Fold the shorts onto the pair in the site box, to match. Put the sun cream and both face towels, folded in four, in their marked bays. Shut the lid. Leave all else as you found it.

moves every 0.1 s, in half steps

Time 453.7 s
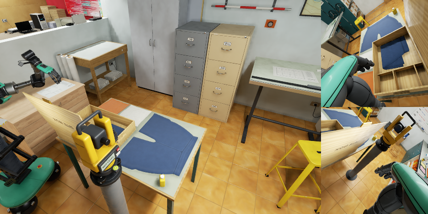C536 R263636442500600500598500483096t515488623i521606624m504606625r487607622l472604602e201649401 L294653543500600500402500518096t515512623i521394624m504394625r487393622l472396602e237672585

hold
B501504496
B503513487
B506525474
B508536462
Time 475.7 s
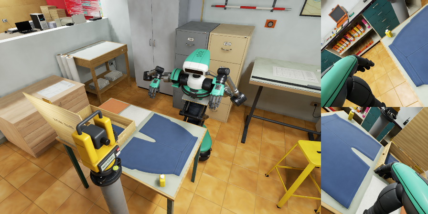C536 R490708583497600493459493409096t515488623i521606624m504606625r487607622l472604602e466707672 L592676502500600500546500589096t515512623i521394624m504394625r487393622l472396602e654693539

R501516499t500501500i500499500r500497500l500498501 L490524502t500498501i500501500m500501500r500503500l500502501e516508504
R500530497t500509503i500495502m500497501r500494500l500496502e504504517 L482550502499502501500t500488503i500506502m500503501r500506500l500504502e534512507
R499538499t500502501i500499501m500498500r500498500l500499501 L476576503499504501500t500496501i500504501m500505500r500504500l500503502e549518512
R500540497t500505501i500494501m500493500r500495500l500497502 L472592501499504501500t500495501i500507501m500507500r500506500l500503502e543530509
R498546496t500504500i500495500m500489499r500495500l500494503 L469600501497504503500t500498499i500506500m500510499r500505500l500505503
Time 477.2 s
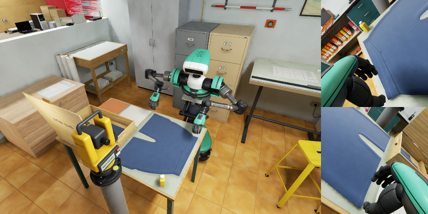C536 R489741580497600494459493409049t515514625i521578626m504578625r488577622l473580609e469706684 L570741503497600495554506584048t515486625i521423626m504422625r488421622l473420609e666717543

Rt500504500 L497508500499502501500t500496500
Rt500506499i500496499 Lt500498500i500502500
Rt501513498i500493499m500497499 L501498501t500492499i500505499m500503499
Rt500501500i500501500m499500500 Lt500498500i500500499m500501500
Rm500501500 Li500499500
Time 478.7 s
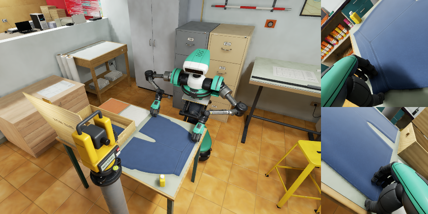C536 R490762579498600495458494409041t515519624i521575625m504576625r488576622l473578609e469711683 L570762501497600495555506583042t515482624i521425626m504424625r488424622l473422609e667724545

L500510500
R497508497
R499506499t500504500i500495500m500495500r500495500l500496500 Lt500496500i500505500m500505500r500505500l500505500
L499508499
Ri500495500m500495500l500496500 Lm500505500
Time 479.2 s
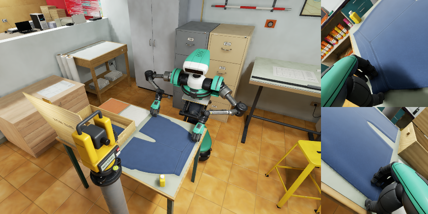C536 R490762579498600495458495409037t515520624i521572625m504572625r488572622l472575609e469711683 L570762501497600496555505583038t515481624i521428626m504428625r488428622l473426609e667724545

R497504497t501505500i500498500m500500499r500495500l500495500 L500506500500502500500t501497500m500501500r500504500l500504500
Rt501512498i500495499m500499499l500495500 Lt501489499i500506499m500502500r500505500l500505500
Rt502519496i500492498m500497499r500496500l500496500 L499508499500500500500t502482497i500509498m500504499
Rt502520496i500491498m500496500l500497500 Lt502480495i500510497m500505498r500503500l500503500
R499504499t499494502i500503501m500500501r500503500l500503500 L500506500t501485496i500508498m500506498r500503500l500503500
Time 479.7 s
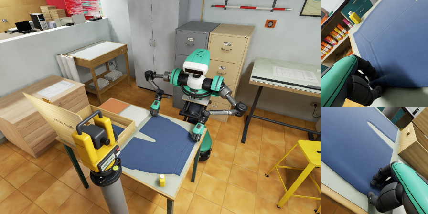C536 R490763579498600495458495409013t517538621i521565624m504568624r488567622l472569609e469711683 L569763501497600495556506583015t517464621i521436624m504432624r488434622l473432609e667724545

Rt499493503i500500501m500498501r500498500l500498500 Lt500491498i500507499m500505500r500504500l500504500
R500504503i500500501m500497501 L503504503m500504500
Rt499500500m500499500r500495500l500495500 L501506501t500496499i500506499m500504500r500503500l500503500
Rt500508498i500494499m500498499r500496500l500496500 L500508500t500495498i500507498m500505499r500503500l500503500
Rt501512497i500492498m500497499r500497500 Lt500496499i500506499r500503500l500503500
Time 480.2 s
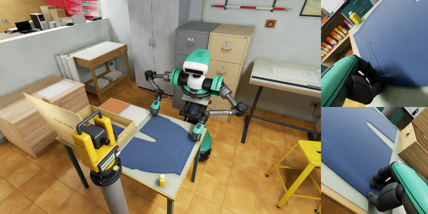C536 R490762579498600495458494410013t516537622i521564625m504567625r488563622l472565609e469711683 L569763501496600495556506583007t516460621i521439624m504436624r488439622l473437609e668724545

Rt501510497i500494498l500498500 L501508501t500498500m500503500l500503500
Rt501509497i500493498m500496499r500498500l500498500 Lt501495499i499506499m500504500r500502500
R500506503t500506498i500494498r500498500l500498500 Lt501493498i499507499r500502500l500502500
Rm500498500 L503510503t501492497m500505499
R500506503m500498500r500498500l500498500 Lt501492497i500507498r500502500l500502500
Rt500502499i499495499 Lt501492497i500507498m500505499r500502500l500502500
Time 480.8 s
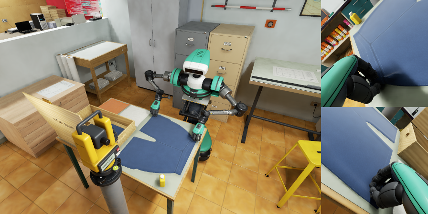C536 R490763579497600494458494410000t517548619i521559623m504562624r488560622l472562609e469711683 L569763501496600495556507583004t516460621i521442624m504439624r488442622l472440609e668724545

R500500500500500500500t498486505i500504502m500501502r499500500l501500500 L500500500500500500500
Ri500505502
Rt499495503i500502501m500501501r500499500l500499500 Lt501491497i500507498m500504499r500501500l500501500
Rt501507498i500496499m500499499 L500502500i499508498m500504499
Rt501512496i500493498m500497499 Lr500501500l500501500
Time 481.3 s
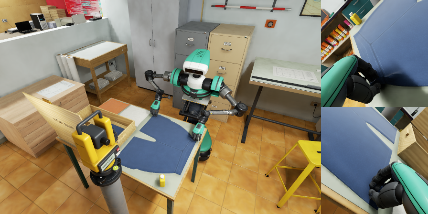C536 R490763579497600494458493410001t516544622i521559624m504561624r487559622l472561609e469711683 L569762501496600494556507583003t516460622i521443625m504440625r488444622l472442609e668724545

Rr500498500l500499500 Lr500502500l500502500
Rl500499500 Lm500504499
R500504500t501505498i499495498m500498499l500498500 Lt501489497i500508497m500505499
Rt501505498i499494498r500499500 L500506500
R500500500500500500500t499491504i500500501m500499501r500496500l500496500 L500500500500500500500t501489496i500509497
Rt499493504m500499502r500495500l500494500 Lt501488496m501505498r500501500l500501500
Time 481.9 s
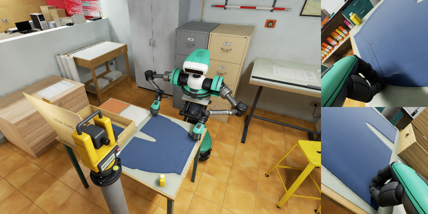C536 R490763579497600494458493409000t515548621i521558624m504558623r487556622l472558609e469711683 L569762501496600494556507583003t516460622i521443625m504441625r488446622l472444609e668724545

Ri500499501r500495500 Li500510497
Rt500498502i500498501m500497501r500494500l501494500
Rt500500502i500497501m500496501r500494500l501495500 Lt501488495m500506498r500501500l500501500
Ri500496500m500495500 Lr500501500
Rt500502501i500494500m500494500 L500504500t501487495i499511496
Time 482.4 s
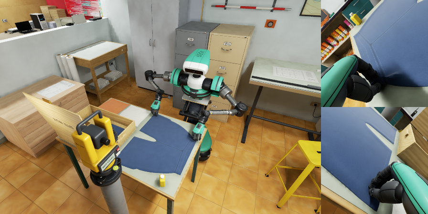C536 R490762578497600493458493410000t515545624i521556626m504555626r487547622l473549610e469711683 L569762501495600494556507583002t516460623i522443625m504442625r488448622l472446609e668724545

Ri500493499m500494499 Lr500501500
R500508503i500492498m500493499 L500506500
Rt500505499i500493498m500497499 Ll500501500
R500508503t501512496i499490497m500496498 L500508500
Rt502519493i498487495m500495497
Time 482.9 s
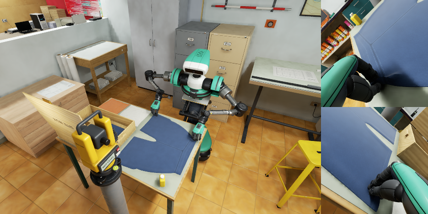C536 R490762578497600493458492409000t515546625i522554627m504551626r487547622l473549609e469711683 L569762501495600494556508583002t516460623i521443625m504442625r488448622l472447609e668724545

R499506501t502522491i498485494 Lm500506498
Rt503520492m500494497
L500508500
Ri498487495
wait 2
R499488501 L500492503
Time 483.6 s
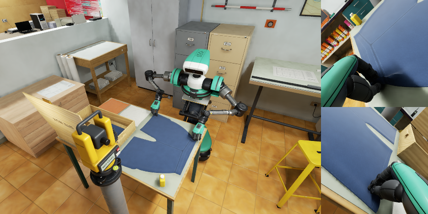C536 R490762579497600493458493409000t513550624i522553626m503550625r487547622l473549609e469711683 L569762501495600494556508583002t516460623i521443625m504442625r488448622l472447609e668725545

R500470503 L502476504
R501454501t504517493 L502458504
R506448503 L502448504
R504452501 L503452503
R501462501 L501462501
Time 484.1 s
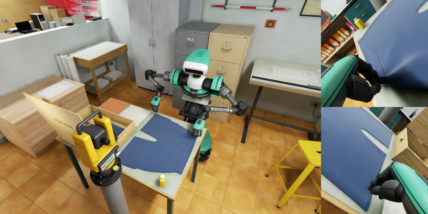C536 R491752579497600494458493410000t513550624i521553626m503550625r487547622l473549609e469708684 L569752502495600494556507583002t516460623i521443626m504442626r488448622l472447609e667722544

R500480500t502493501i500497499m501501500r500504500l500504500 L500478500
hold
R500500500
Rt502506497i499494497m500498499
Rt502512496i499492497m500497499
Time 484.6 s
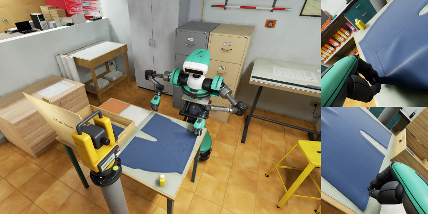C536 R491749579497600494458493410000t514545624i522551626m504550625r487551622l473553609e469708684 L569750502496600494556507583002t516460623i521443626m504443626r488448622l472447609e667721544

Rt502514494i499491496m500496498
Rt503515494 L501500501
Rt502510496i498492497
Rt503512495i498492497
hold
Rt503511496
hold
hold
Rt503510496i499492497
Rm501497499
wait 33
R501508499
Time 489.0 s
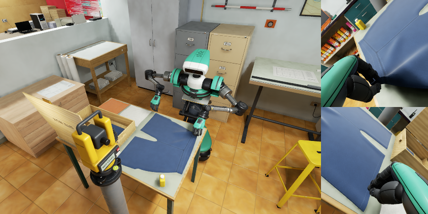C536 R490749579497600494458493410000t514546623i522552626m504551626r487551622l473553609e469708684 L569750502496600494556507583002t516460623i521443626m504443626r488448622l472447609e667721544

R503518497503502500500t502506498i499494498m500498499r500501500l500501500
R503522497t501496500i499502499m500504499r500506500l499505500
R503518497501502499500t501484501i500512501m500512500r500510499l500509500
R503510497501500499500t501478501i500518500m500517501r501514500l500518500
Rt501476501i500520500m500517500r500516500l501516500
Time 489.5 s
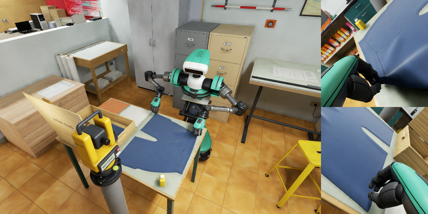C536 R491754578498600495457495410005t515538624i521558626m504558625r487558621l472559610e469711681 L569750502496600495556507583002t516460623i521443626m504443626r488448622l472447609e667721544

Ri500514499m500514500l500514500
Rr500511500l500509500
hold
Rr500504500
R500502500
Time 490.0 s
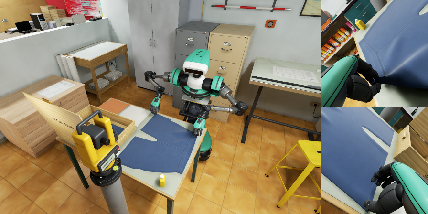C536 R491754578498600496457495410042t515518625i521575625m504575625r488576622l473578610e469711681 L569750502496600494556507583002t516460623i521443626m504443626r488448622l472447609e667721544

R500518500
R499536499
R499544499
R499540499
R500528500
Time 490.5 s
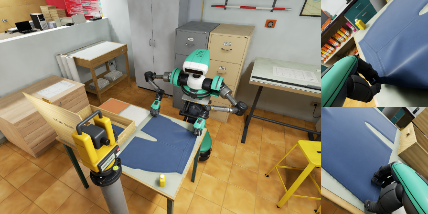C536 R491762578498600496457496410042t515518625i521575625m504575625r487576622l473578610e469713681 L569750502496600495556507583002t516460623i521443626m504443626r488448622l472447609e667721544

R501514501
hold
R500510500
hold
Rt501503500i500497500m500497500r500497500l500499499
